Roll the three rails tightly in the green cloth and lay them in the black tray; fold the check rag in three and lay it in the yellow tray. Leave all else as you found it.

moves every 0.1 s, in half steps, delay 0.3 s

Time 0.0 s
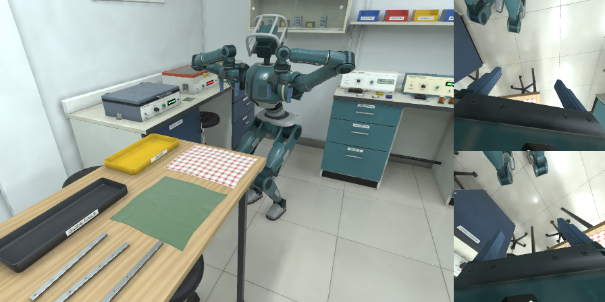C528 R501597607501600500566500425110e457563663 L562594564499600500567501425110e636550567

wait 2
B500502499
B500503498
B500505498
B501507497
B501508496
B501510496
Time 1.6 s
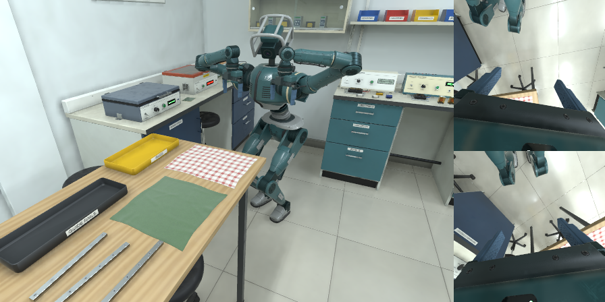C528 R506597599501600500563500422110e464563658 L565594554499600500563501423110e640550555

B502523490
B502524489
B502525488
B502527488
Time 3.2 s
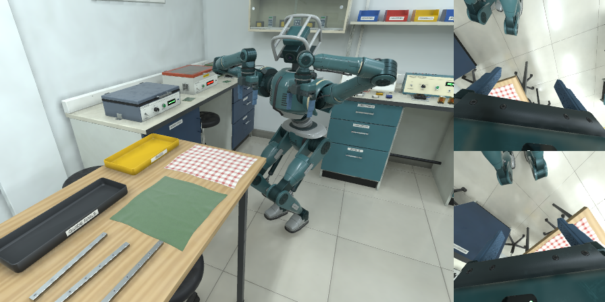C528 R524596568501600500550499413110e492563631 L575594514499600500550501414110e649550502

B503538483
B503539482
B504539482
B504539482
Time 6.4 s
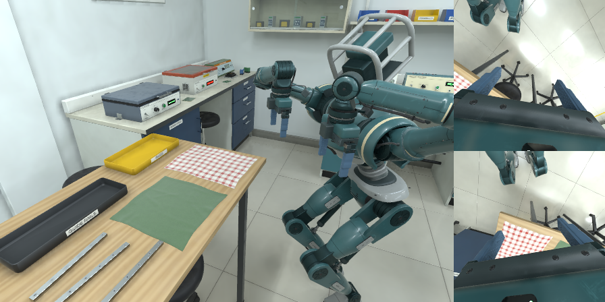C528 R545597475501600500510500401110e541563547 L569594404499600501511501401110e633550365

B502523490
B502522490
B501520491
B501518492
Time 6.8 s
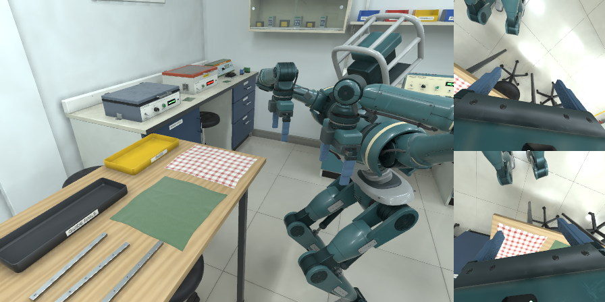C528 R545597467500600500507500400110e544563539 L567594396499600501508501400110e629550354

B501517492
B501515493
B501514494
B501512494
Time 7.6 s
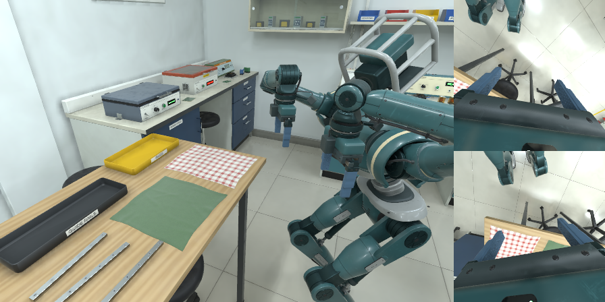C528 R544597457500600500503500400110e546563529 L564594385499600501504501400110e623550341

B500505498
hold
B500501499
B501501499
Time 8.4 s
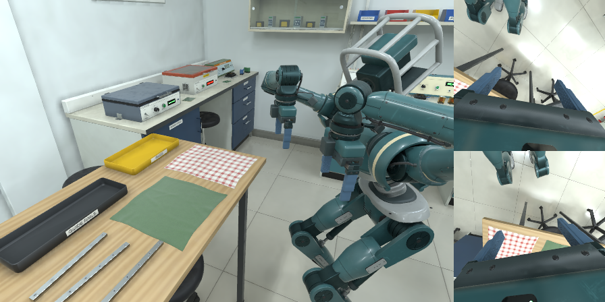C528 R544597455500600499502499400110e547563526 L562594383499600501502501400110e621550337

B508516490
B510519488
B511521486
B513524484
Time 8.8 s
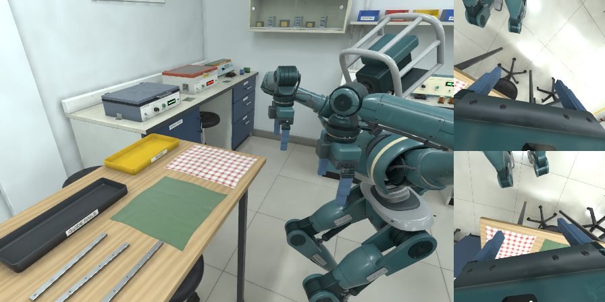C528 R541597451500600500499500400110e546563522 L558594379499600501500501400110e616550332

B514527483
B515529481
B516530480
B517532479
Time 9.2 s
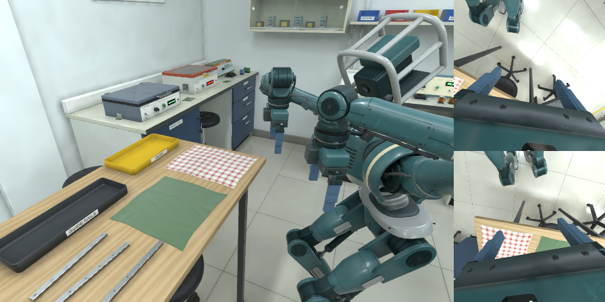C528 R536597445500600499495499400110e544563516 L549594372499600501495501400110e604550322

B518534478
B519535477
B519536477
B519537476
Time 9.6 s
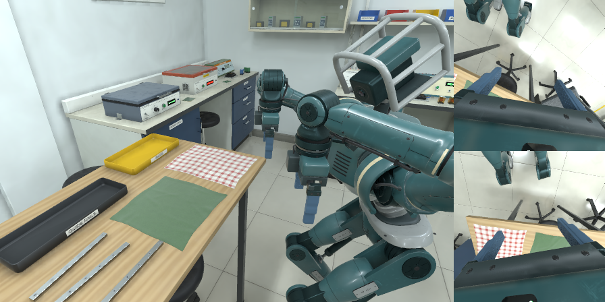C528 R528597437500600499488499401110e540563507 L536594363499600501489501401110e588550310

B520538476
B520538475
B520538475
B520537476
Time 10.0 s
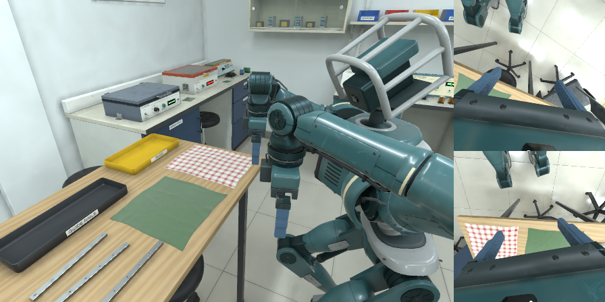C528 R516596427500600499480500402110e535563497 L518594353499600501480501402110e568550297

B520537476
B520537476
B519536477
B518535478
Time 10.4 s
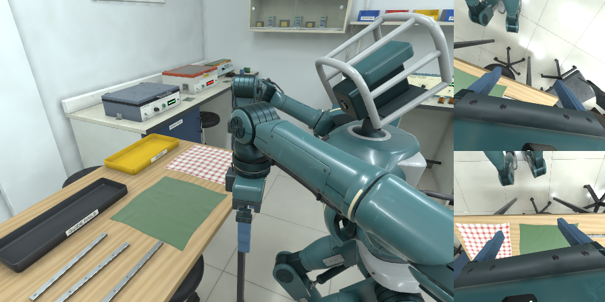C528 R505597419500600499472500404110e530563488 L502594345500600501473501404110e547550285

B517533478
B517531479
B516529481
B514528482
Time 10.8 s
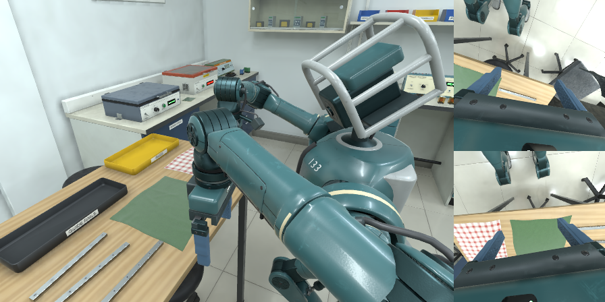C528 R495597413500600499466500406110e524563479 L486594339500600501466501406110e527550276

B513526484
B512523485
B511520487
B509517489
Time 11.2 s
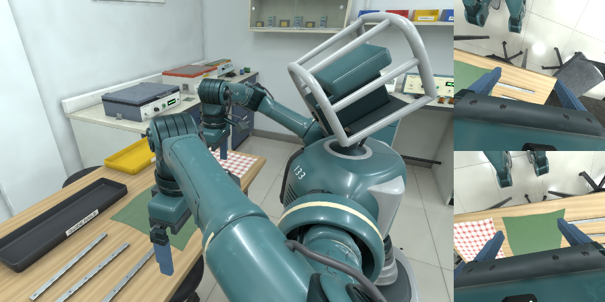C528 R487596408500600499461500408110e519563473 L474594335500600501461501408110e511550270

B507515491
B506512492
B504509494
B503506496
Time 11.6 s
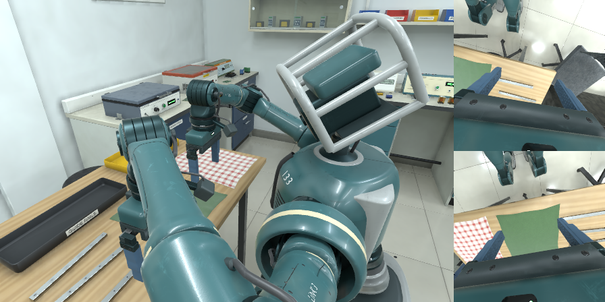C528 R481597405500600499458500409110e515563469 L466594333500600501458501409110e500550266

hold
hold
hold
hold
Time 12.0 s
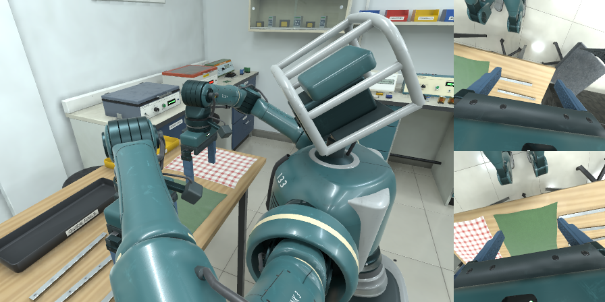C528 R480597405500600499457500410110e514563467 L464594332500600501457501410110e496550265

hold
hold
L501500503503498499500
L502502508509494496500
L503502515517490491500
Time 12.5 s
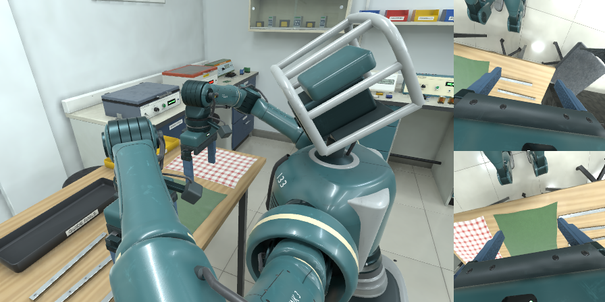C528 R480597405500600499457500410110e514563467 L464594332500600501458501409110e496550265

L503502523523488488500e501514491
L501500531528482484500e502516489
L501496538535478479500e497526485
L497492545543474474500e495536481
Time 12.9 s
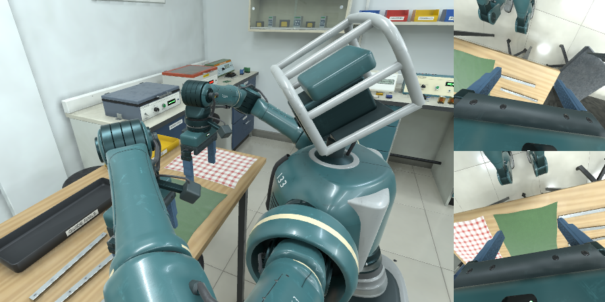C528 R480597405500600499457500410110e514563467 L464594337506599516466517407110e496552263

L492482549548468470500e496542479
L487470553554462464500e496548479
L477458554558458457500e493552480
L463448550562456450500e491558481
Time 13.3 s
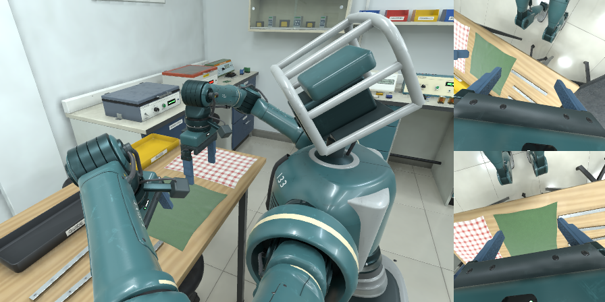C528 R480597405500600499457500410110e514564467 L464592345517588545489547413110e495559260

L447440543564452443500e489566484
L428434532566450432500e487570487
L406432517568450424500e483572493
L385442502569452415500e481578496
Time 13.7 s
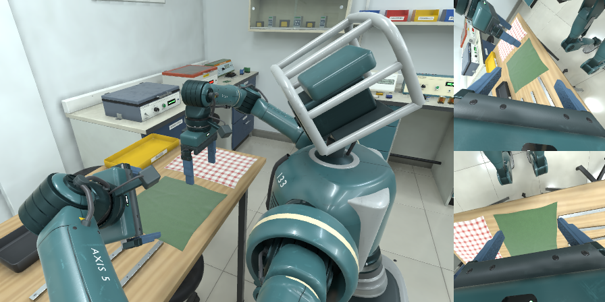C528 R480597405500600499457500410110e514564467 L454579357519541589547576454110e493572255

L366462486567454405500
L347488475566456395500e473586510
L336526471564460387500e469588521
L336570475563466381500e470584527
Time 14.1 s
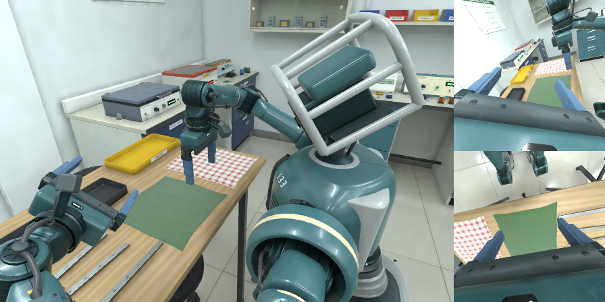C528 R480597405500600499457499410110e514563467 L427569356492485599594532513110e489588255

L343618487560470375500e467580536
L362664505554474369500e466582545
L396698531549480366500e468576551
L433698551541484371500
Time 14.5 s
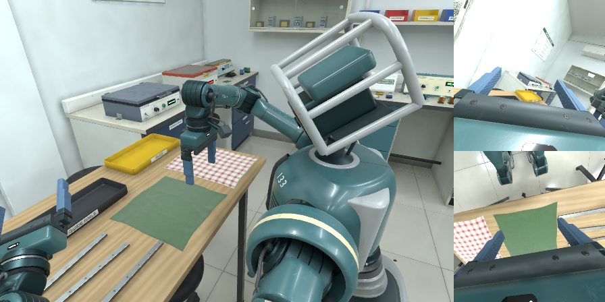C528 R480597405500600499457500410110e514563467 L396584352450471582579447529110e482607261

L464640549532486391500
L483562529523486414500
L496506514516488430500e478496522
L512484512511492437500e480492518
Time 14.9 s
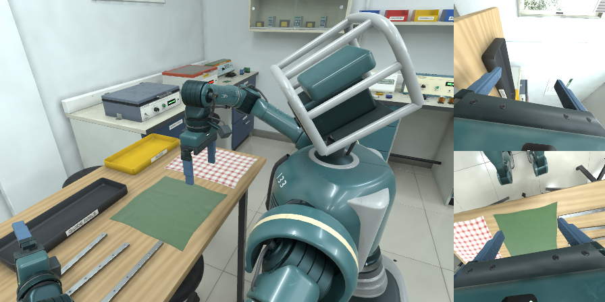C528 R480597405500600499457500410110e514563467 L380624362428512568489401506110e475620272

L528480516509496441500e479488516
L543480518507500441500e479486516
L551492523501506443500
L540520531489510447500
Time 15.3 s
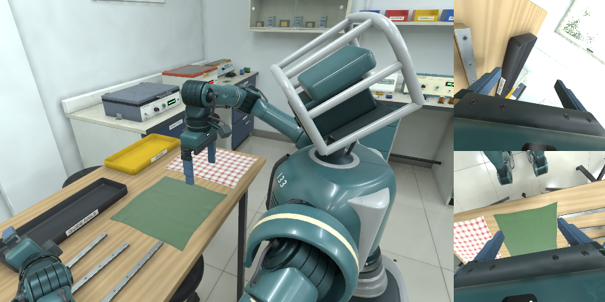C528 R480597405500600499457500410110e514564467 L382621364434536566449414496110e470618276

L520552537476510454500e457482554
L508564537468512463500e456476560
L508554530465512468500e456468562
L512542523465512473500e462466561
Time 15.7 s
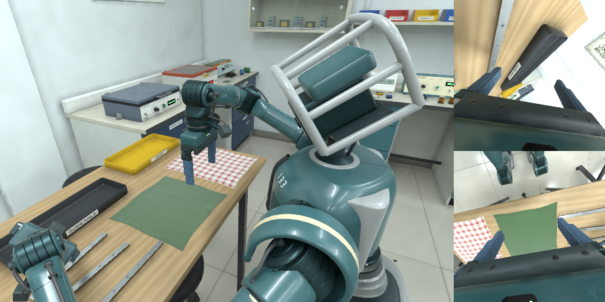C528 R480596405500600499457500410110e514563467 L391625371458563565419441505110e463615284

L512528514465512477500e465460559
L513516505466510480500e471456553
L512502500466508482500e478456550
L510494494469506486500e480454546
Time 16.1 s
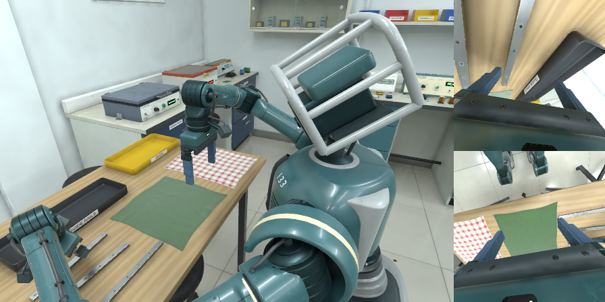C528 R480597405500600500457500410110e514563467 L393635376480586548410464526110e455607297

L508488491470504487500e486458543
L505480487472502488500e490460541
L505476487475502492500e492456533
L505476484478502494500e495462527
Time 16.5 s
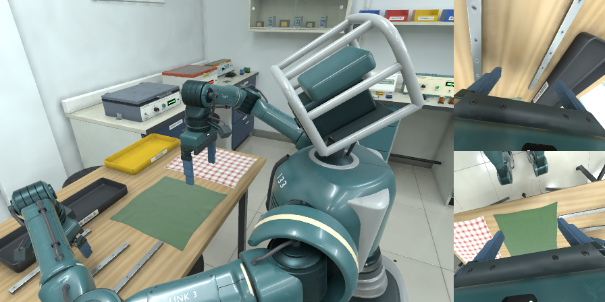C528 R480596405500600499457500410110e514563467 L395634375492596526409483537110e450598307

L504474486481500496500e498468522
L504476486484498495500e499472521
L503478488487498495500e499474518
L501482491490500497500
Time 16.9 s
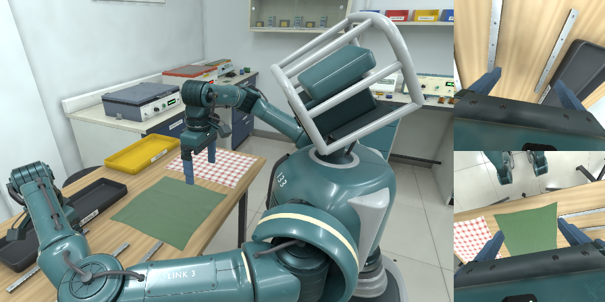C528 R480597405500600499457500410110e514564467 L396628371498600507408495539110e449589314

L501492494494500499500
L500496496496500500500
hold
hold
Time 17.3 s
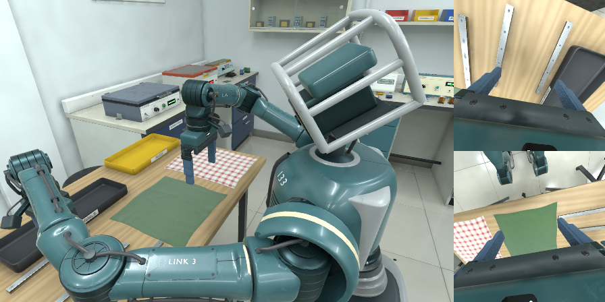C528 R480597405500600499457500410110e514563468 L396624369500600501408500539110e449585317

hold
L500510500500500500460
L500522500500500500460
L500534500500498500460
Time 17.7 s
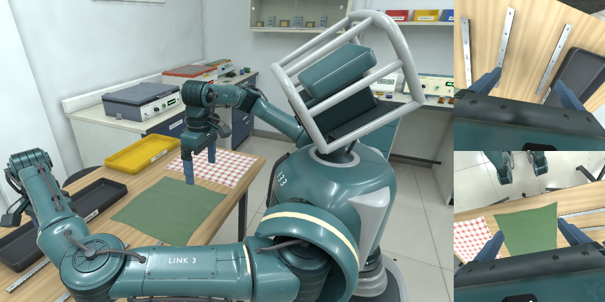C528 R480597405500600499457500410110e514563468 L396624369500600500408500539110e449585317

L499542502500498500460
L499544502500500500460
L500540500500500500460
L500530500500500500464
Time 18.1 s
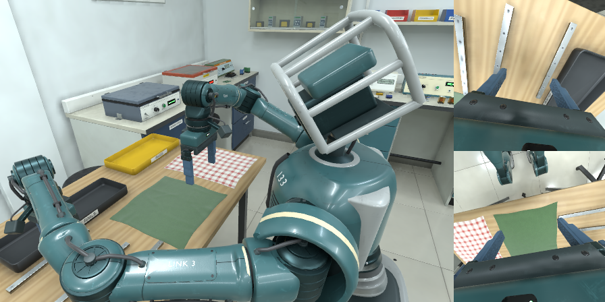C528 R480597405500600499457500410110e514563468 L396632369500600500408500538077e449588316

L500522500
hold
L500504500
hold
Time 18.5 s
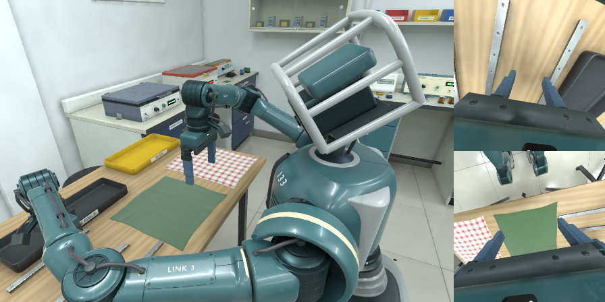C528 R480597405500600499457500410110e514563468 L396638369500600500408500538045e449592315

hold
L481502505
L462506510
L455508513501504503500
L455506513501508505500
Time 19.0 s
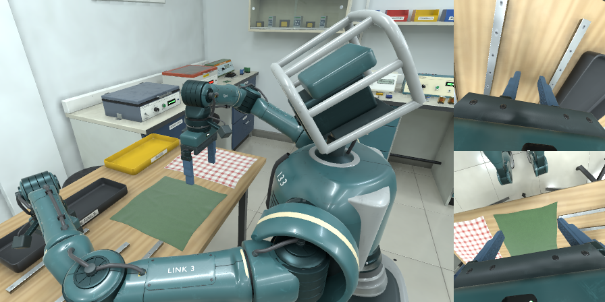C528 R480597405500600499457500410110e514563468 L396638369500600500408500538036e448592317

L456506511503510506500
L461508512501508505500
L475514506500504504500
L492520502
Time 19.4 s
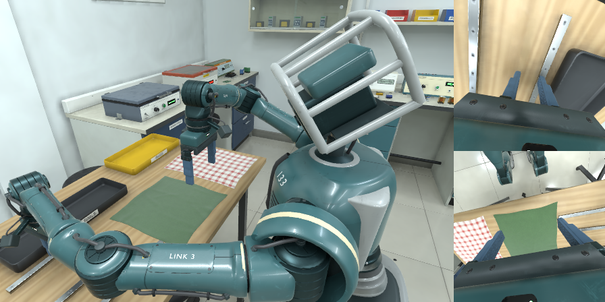C528 R480597405500600499457500410110e514563467 L386640372499600501409499542036e449591330

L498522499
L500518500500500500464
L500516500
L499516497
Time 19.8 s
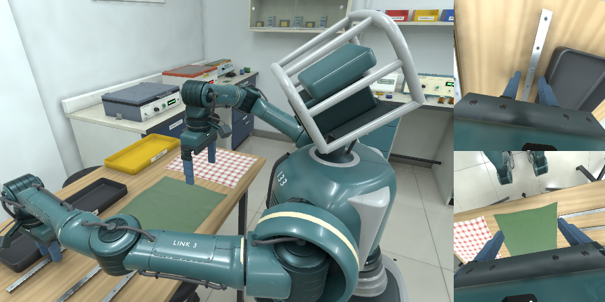C528 R480596405500600499457500410110e514563467 L382643373496600502411496545036e449592335

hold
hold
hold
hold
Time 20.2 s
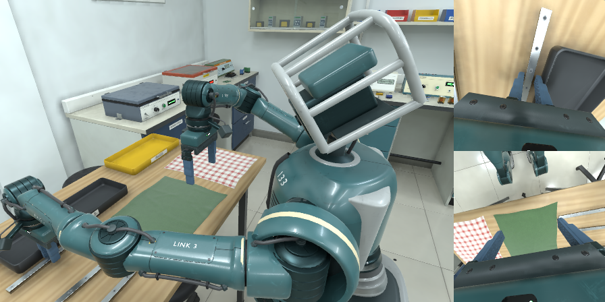C528 R480596405500600499457499410110e514563468 L381643373495600502411495545015e449592335

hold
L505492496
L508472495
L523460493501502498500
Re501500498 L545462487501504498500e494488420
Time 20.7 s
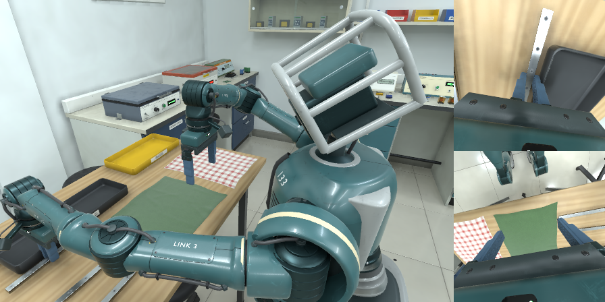C528 R480597405500600499457499410110e514563468 L382643373496600502411495545015e449592335

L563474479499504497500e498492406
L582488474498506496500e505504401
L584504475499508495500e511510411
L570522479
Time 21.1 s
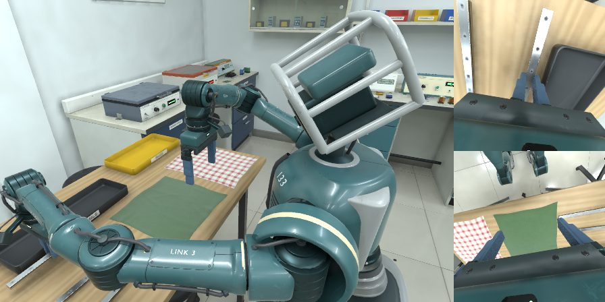C528 R480597405500600499457500410110e514563467 L388637371497600501412497547015e448590320

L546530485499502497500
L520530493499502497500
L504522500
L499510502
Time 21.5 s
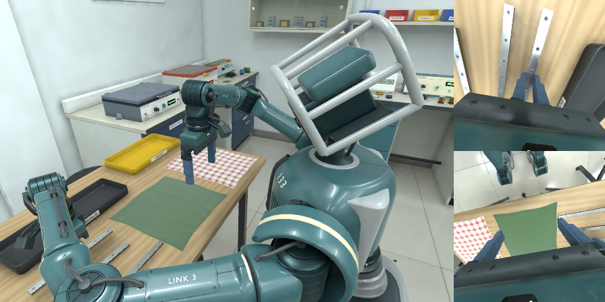C528 R480596405500600499457500410110e514563467 L404639366499600500413499550015e450593305

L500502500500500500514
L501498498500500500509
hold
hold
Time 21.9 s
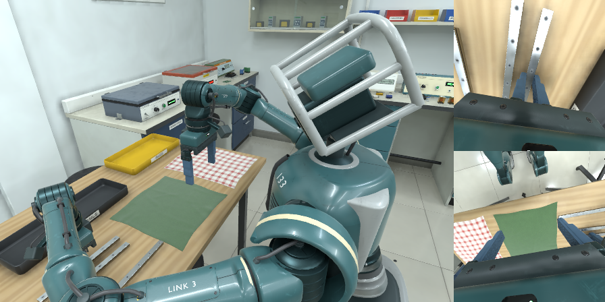C528 R480597405500600499457500410110e514563467 L406643365500600500414500551016e450594305

hold
L500500500
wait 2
L500482500
L502466501500500500540
L506474497500500500540
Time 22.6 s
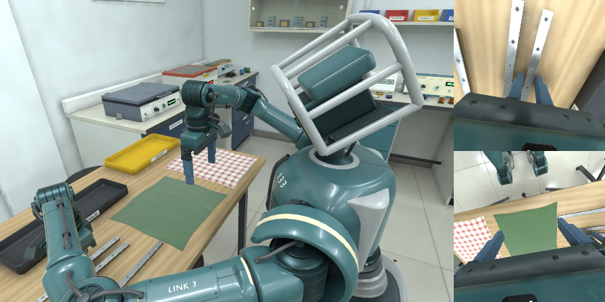C528 R480597405500600499457500410110e514563467 L406643365500600500414500551024e451594305

L513494494500500500540
L511502493500500500539
L510502494
L508502495
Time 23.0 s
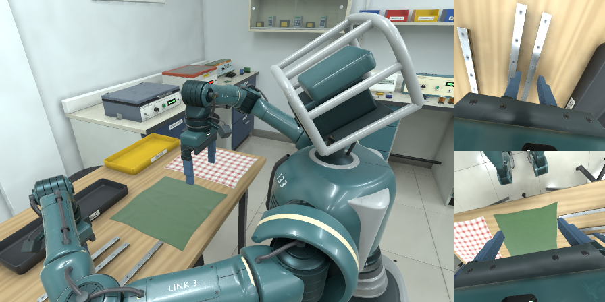C528 R480597405500600499457500410110e514563467 L407638365500600500414500551042e451592303

L508502495
L506502497
L506502497
L504510498
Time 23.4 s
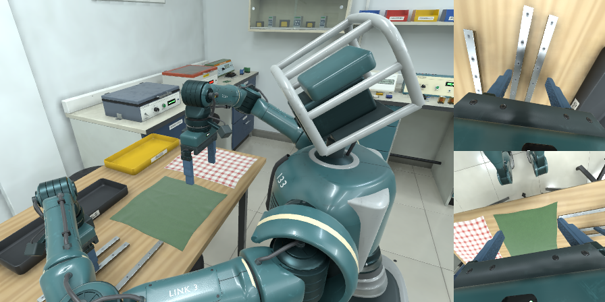C528 R480597405500600499457500410110e514563467 L409639364500600500414500551072e451593301

L501518498
L500520500
L500516500500500500460
L500508500500500500460
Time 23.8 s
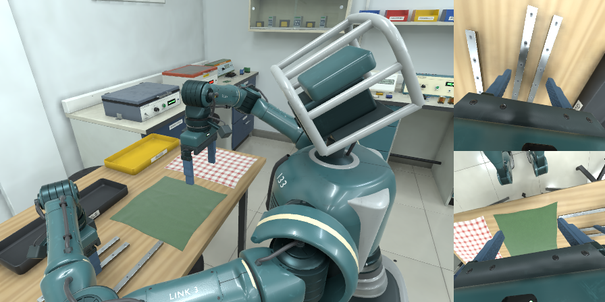C528 R480597405500600499457500410110e514563467 L410641363500600500414500551072e452594300

L498502499500500500460
L498500499500500500460
L500500500500500500460
L500500500500500500460
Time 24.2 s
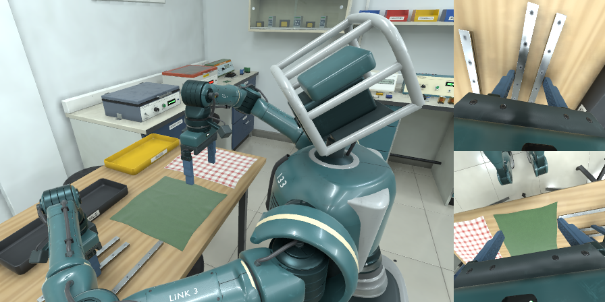C528 R480597405500600499457500410110e514563467 L410643363500600500414500551051e452595300

L500500500500500500467
hold
hold
hold
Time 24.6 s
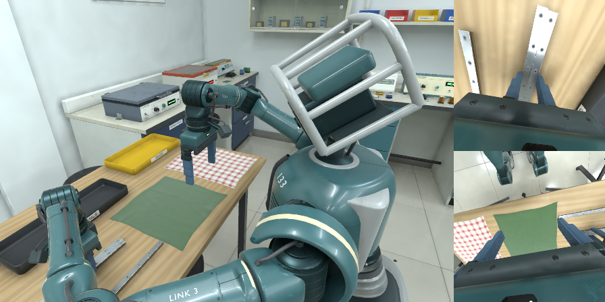C528 R480597405500600499457500410110e514563467 L410643363500600500414500551029e452595300

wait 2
L504478500
L513458501500498500500
L543462509502494501500
L575484514500492500500e507490476
L581506515500494500500
L569518513500494500500
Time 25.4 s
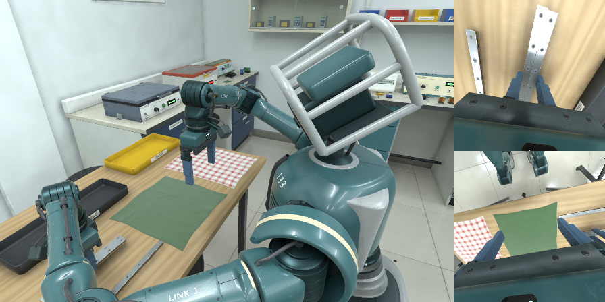C528 R480597405500600499457500410110e514563467 L414637364500600500413500549029e452593299

L540526507
L512524503
L502514501
L500502500501500498514
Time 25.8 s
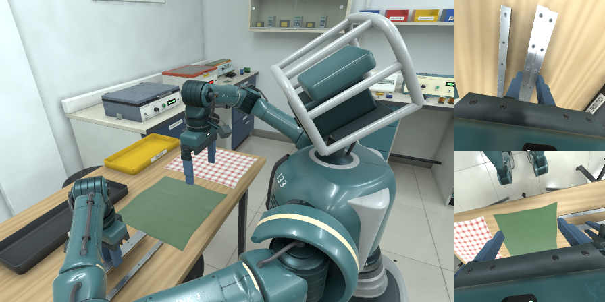C528 R480597405500600499457500410110e514563467 L428641366499600500411499545029e454594295

L500500500500500500509
L500498500
hold
L500500500
